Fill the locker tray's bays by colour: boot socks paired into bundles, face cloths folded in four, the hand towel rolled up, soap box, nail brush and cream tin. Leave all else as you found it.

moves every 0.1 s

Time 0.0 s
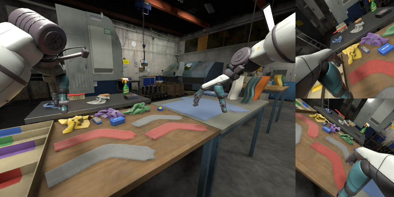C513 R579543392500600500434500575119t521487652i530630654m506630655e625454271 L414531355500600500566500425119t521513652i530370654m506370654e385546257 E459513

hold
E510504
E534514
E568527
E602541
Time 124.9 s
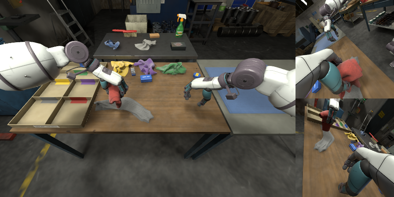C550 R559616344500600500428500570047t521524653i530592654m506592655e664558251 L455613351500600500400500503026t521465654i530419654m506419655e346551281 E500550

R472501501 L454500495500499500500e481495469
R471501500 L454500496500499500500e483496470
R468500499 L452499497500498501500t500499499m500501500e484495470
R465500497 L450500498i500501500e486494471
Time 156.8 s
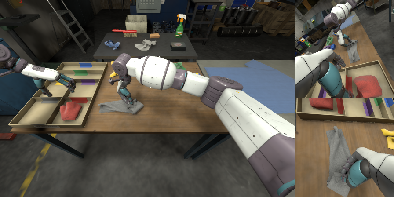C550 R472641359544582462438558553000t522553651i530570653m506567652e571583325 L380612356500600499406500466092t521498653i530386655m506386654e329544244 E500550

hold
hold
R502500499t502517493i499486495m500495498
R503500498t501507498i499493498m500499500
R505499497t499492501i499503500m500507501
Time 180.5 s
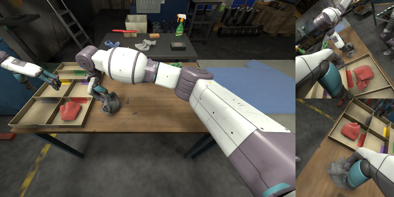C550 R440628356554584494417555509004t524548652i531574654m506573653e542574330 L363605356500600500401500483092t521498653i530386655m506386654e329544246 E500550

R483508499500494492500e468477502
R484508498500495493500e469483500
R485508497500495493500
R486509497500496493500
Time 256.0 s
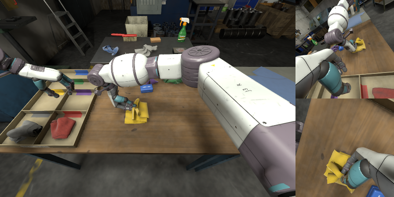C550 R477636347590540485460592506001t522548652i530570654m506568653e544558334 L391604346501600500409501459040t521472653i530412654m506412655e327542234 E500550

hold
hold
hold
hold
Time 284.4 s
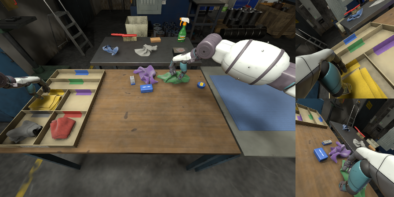C550 R545614393499600500443499582038t521529653i530587655m505587654e642563291 L328635374500600500500500400038t523473653i529415655m506414654e328548240 E500550

L500479499500504500500
L500478498500508500500
L499477496500510500500
L498476496500510500500
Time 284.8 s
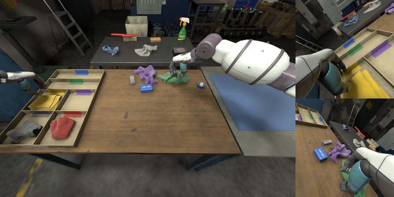C550 R545614393499600500443499582038t521529653i530587655m505587654e642563291 L328626373499600500489500401035t522470653i529414654m506414654e328546237 E500550

L498478496499509499500
L499482497499507499500
L500490499
L500497500500501500500
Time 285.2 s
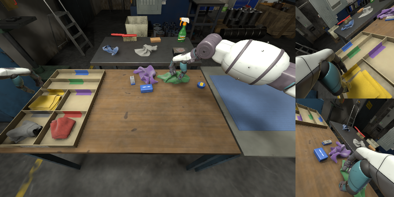C550 R545614393499600500443499582038t521529653i530587655m505587654e642563291 L328620372500600500481500402035t522469653i529414654m506414654e327544236 E500550

hold
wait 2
R494503504500497499500 L503497500
R488506509500493499500 L507494500
R479510516500488500500 L511491501
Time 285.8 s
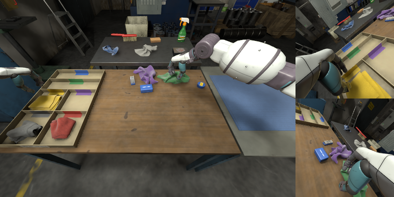C550 R543615395500600500440500580038t521529653i530587655m505587654e639564293 L329619372500600500481500402035t522469653i529414654m506414654e327544236 E500550

R475512520500485500500 L515491502
R472513520500483500500 L519490502
R473512519500483500500 L521490502
R475512517501483500500 L522489502
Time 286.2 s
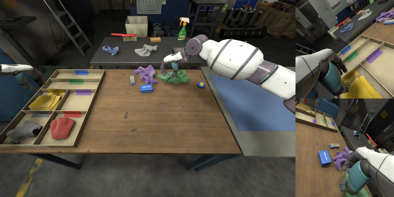C550 R533620402500600499423500564038t521529653i530587655m505587654e629567303 L336615373500600500481500402035t522469653i529414654m506414654e327544236 E500550

R477512516501483500500 L524489502
R480512514501483500500i500499500m500499500 L526491503
R481511513500483500500e472505519 L527493504e501497505
R485511513500484500500e474503517 L527495505500502500500
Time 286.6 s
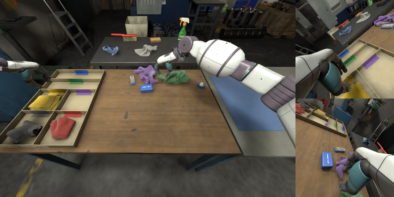C550 R524624408500600500410500544037t521529653i530586655m505587654e617571311 L346611374500600500481500402035t522469653i529414654m506414654e328543237 E500550

R487509512500487500500t500501500 L528496505500503500500
R489509510500492500500 L533499504500508499500
R490508509 L537500504500512499500
R491508508 L543499505500514500500
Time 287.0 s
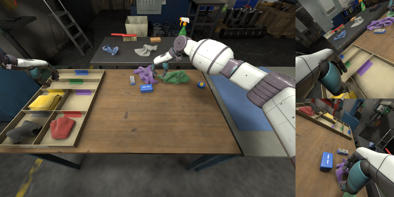C550 R520628413500600500405500532036t521530653i530586655m505586654e609572316 L359610375500600500471500404035t522469653i529414654m506414654e328544240 E500550

R491507507 L547499506500514500500
R491507506 L551498508500514500500
R492507507 L553498509500515499500e507504526
R492507506 L552499509500515499500
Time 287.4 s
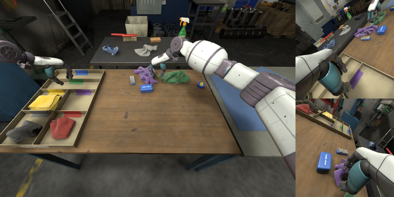C550 R516631416500600500405500532036t521530653i530586655m505586654e604573318 L379610378500600500453500412035t522469653i529414654m506414654e330546249 E500550

R494507506 L548499508500514500500
R495507505 L545500506499514500500
R496508503 L541499505500514500500
R497509502 L535499505500513499500
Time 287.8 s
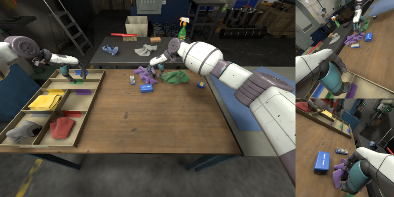C550 R514634418500600500405500532036t521530653i530586655m505586654e601574319 L398609381499600500436500423035t522469653i529414654m506414654e334548259 E500550

R498510501 L530500505500511499500
R500512500 L526499505500507499500e508501517
R502515499 L523499504
R501517499 L520499504500500500500
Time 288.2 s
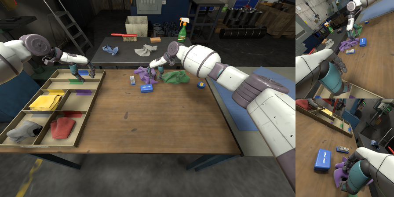C550 R514639418500600500405500532036t521530653i530586655m505586654e599577319 L409609383500600500428500430035t522469653i529414654m506414654e337550266 E500550

R500521499 L517502502
R499517500 L512500502
R500512500 L507499502
R500507500
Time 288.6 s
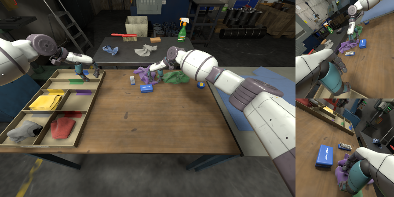C550 R513646418500600500405500532035t521530653i530586655m505586654e598580318 L414610384500600500429500430035t522469653i529414654m506414654e339551269 E500550

hold
Rt501499500
hold
Rt500497501m501501500
